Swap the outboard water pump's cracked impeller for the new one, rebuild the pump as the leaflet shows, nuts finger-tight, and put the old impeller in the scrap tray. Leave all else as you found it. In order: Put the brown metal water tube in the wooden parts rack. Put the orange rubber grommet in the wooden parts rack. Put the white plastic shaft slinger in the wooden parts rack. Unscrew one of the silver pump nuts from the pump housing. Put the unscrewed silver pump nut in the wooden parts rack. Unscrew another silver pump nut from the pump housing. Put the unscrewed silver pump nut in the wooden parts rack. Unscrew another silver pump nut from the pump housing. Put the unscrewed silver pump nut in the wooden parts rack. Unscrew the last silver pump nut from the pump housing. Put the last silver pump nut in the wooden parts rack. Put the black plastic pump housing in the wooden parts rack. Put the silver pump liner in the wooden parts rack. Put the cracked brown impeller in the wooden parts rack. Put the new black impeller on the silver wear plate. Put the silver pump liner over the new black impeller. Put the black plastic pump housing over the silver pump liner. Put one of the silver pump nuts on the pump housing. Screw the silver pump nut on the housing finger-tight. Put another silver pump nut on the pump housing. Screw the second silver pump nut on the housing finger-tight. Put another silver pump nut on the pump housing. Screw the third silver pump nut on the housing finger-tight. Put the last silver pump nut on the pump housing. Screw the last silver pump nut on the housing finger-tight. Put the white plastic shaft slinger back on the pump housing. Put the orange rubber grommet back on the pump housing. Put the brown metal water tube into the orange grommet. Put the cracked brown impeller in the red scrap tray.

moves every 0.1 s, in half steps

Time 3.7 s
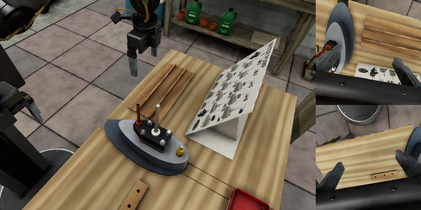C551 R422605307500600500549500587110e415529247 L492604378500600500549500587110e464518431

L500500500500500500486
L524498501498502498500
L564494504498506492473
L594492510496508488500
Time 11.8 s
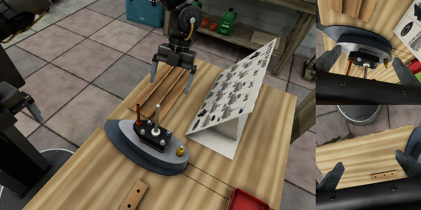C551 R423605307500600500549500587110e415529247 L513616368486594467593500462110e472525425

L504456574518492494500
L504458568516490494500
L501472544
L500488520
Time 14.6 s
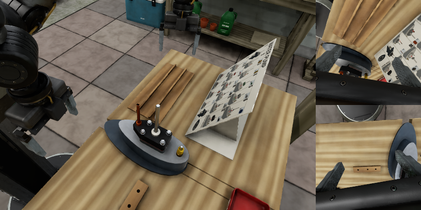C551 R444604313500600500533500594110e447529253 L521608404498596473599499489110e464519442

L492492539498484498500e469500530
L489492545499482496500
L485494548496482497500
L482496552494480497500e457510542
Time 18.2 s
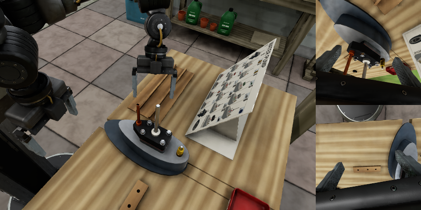C551 R444605313500600500533500594110e447529253 L500622359499589454600503503110e477563448

L501490492507504495500
L501492494505504497500e508482489
hold
L500496498502500498500
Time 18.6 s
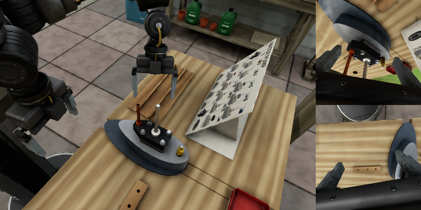C551 R444604313500600500533500594110e447529252 L501621358500590456600500501110e478560446

hold
hold
L500500500
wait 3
R500500500500504500500
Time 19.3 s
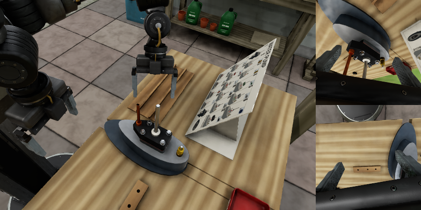C551 R444604313500600500533500594110e447529253 L501621358500590457600500501110e479559446

R502500500500510500500
R504502503502514500500
R504502503502520498500
R506502503502524498500
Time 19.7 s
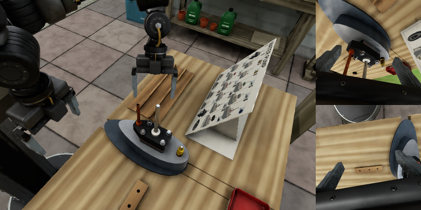C551 R445605313500600501542499591110e447530252 L501621358500590457600500501110e479559446

R506502503502530498500e503498496
R507504505504534501500
R509504505504540501500
R509506505506544501500e501504494
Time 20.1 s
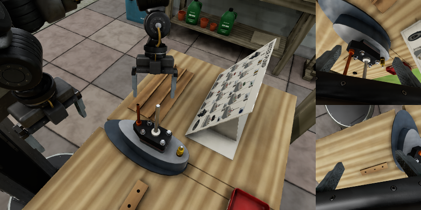C551 R446605314501600503562497578110e448531252 L501621358500590457600500501110e479559446

R511504506506550499500
R511504506506554499500
R513506508506558501500e501506494
R515506508508562503500
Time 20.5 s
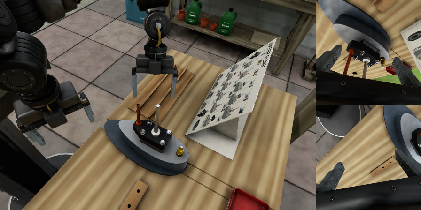C551 R449607315502600506586495550110e448532251 L501621358500590457600500501110e479559446

R517506509508566503500e501504492
R517506507508568503500
R517508507508572503500e501506492
R517508507510576503500
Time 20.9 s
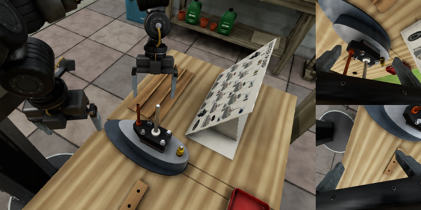C551 R452608317504599510600496503110e449533250 L501621358500590457600500501110e479559446

R519506507511578506500e502506490
R521506507511580506500
R521508507513582506500e501506492
R521508509513582508500
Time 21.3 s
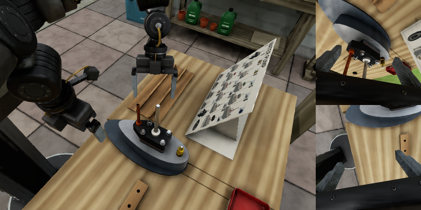C551 R456610319507599515586502449110e449535248 L501621358500590457600500501110e479559446

R521508507513584510500e499508492
R523508506515586510500
R523508506515588510500e502508490
R523506506516588513500e502506490
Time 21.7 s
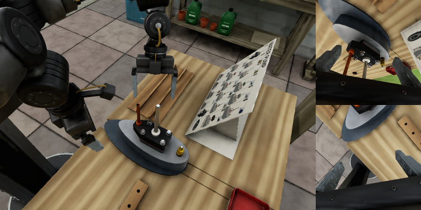C551 R461611320510598520541514410110e449537246 L501621358500590457600500501110e479559446

R524508504516588513500e502506490
R524508504518586515500e502510490
R526508504518586515500
R524506504518584515500e501510492
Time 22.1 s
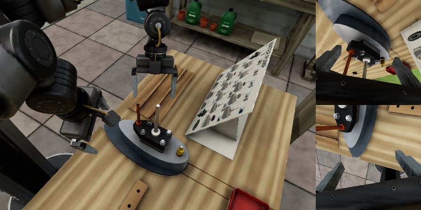C551 R466613321514596524481526405110e450539244 L501621358500590457600500501110e479559446

R524508502518584515500e501506492
R524506502518582515500e499504492
R522508501520580517500e501508492
R522506501520576517500
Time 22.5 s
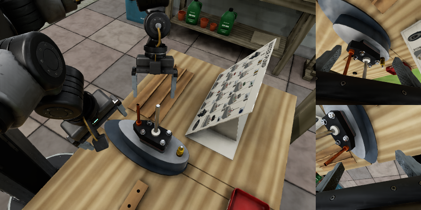C551 R471615321518595527430532436110e450541243 L501621358500590457600500501110e479559446

R524506500520574515500e501508492
R522506499520572515500
R520506499518568515500e499506494
R518506499518564515500e501504494
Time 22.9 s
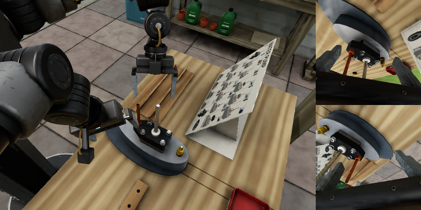C551 R476616321522593529405528484110e450543242 L501621358500590457600500501110e479559446

R518506499518560515500
R518504499518558515500e501506494
R516506498516554513500
R514504498514548512500e499502496
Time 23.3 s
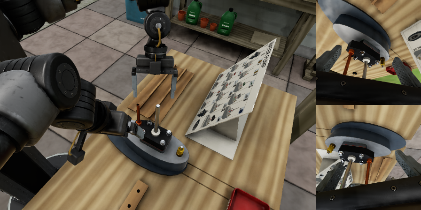C551 R479617321526592531405518526110e450544241 L501621358500590457600500501110e479559446

R512504498515544510500
R512502498513540510500e499502494
R510502498513534508500
R510502498511530508500e499500496
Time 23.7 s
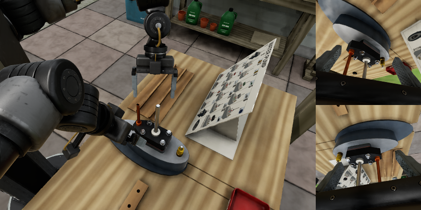C551 R482618321528590532416507553110e450545240 L501621358500590457600500501110e479559446

R509502497509524507500
R506502499507520505500
R504502499506516503500
R502502500504510503500
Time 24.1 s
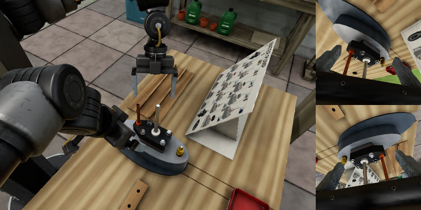C551 R484618320530590532425501566110e450546239 L501621358500590457600500501110e479559446

R502500500
hold
hold
R499500520500500500477
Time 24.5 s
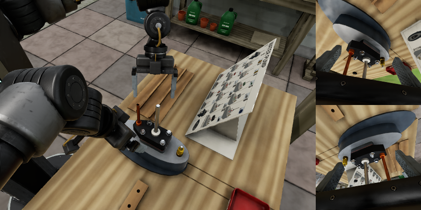C551 R484618320529590533426500567110e451546239 L501621358500590457600500501110e479559446

R500502538500500500460e508492542
R502504551500500500460
R502502551500500500460
R503504549500500500460
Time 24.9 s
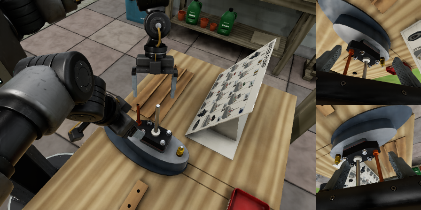C551 R484619329529590533426500567076e452546248 L501621358500590456600500501110e479559446

R503502545500500500462
R507502535
R512500526500500498489
R515500521
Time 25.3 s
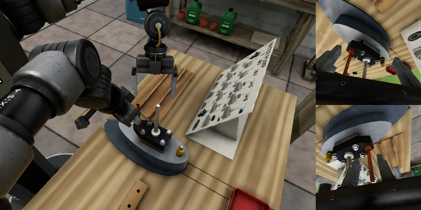C551 R486619337529590532426500567036e454546255 L501621358500590457600500501110e479559446

R517500521
R517500521
R517498519
R510498512
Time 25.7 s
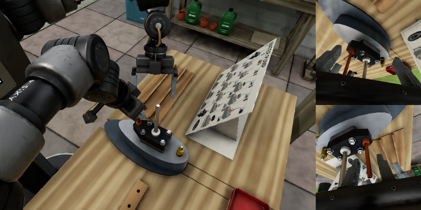C551 R489619341530590533426500567036e454547260 L501621358500590457600500501110e479559446

R504500503500500500503
hold
hold
R500498500500500500497
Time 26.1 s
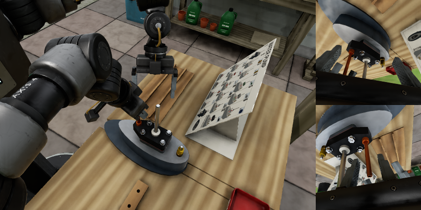C551 R490619341530590533426500567039e454547261 L501621358500590457600500501110e479559446

hold
hold
hold
R500500500500502500466
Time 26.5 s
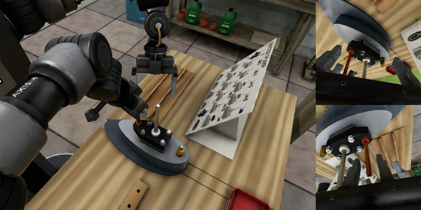C551 R490619342530590532426500567034e454547261 L501621358500590456600500501110e479559446

hold
R500500500500500500500
hold
hold
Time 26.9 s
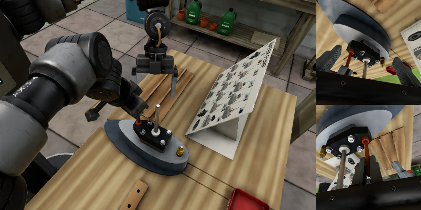C551 R490619342530590532426500568008e454547261 L501621358500590457600500501110e479559446

hold
R498496500
R498494500
R498492500
R500492500
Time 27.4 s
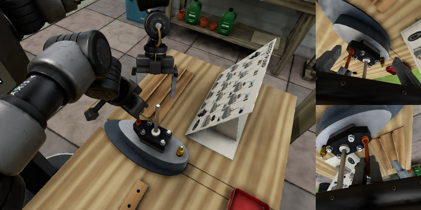C551 R490618342530590532426500568008e454546261 L501621358500590457600500501110e479559446

R500492500
R500492500
R500492500
R500490500
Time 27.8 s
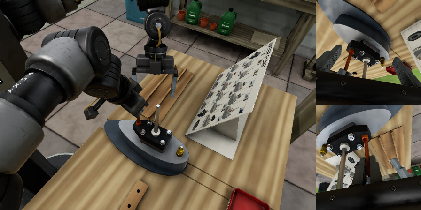C551 R490617342530590532426500568008e454545261 L501621358500590457600500501110e479559446

R500486500
R500480502
R500478502
R500478502
